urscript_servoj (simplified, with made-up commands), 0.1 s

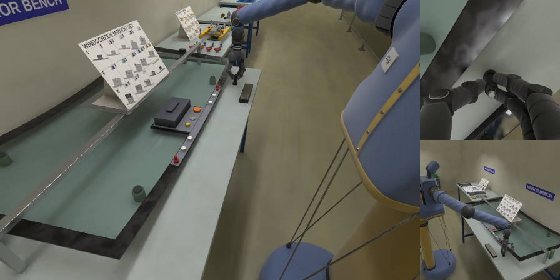R joints 96 77 -123 65 -66 12 -134, 597 -936 59, -1 0 -100, -83 -56 1, 10, tips 0 -18 176, 15 15 178, -15 15 178. Torso joints 828. Base. Camera 444 540 701, 17 -76 -63, -98 -22 0
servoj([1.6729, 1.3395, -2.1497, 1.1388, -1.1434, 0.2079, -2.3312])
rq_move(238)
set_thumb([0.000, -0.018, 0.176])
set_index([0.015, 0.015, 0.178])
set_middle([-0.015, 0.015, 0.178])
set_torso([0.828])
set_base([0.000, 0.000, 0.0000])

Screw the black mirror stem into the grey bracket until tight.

rq_move(255)
set_thumb([0.000, -0.009, 0.173])
set_index([0.015, 0.009, 0.176])
set_middle([-0.015, 0.007, 0.176])
set_base([0.000, 0.000, 0.0002])
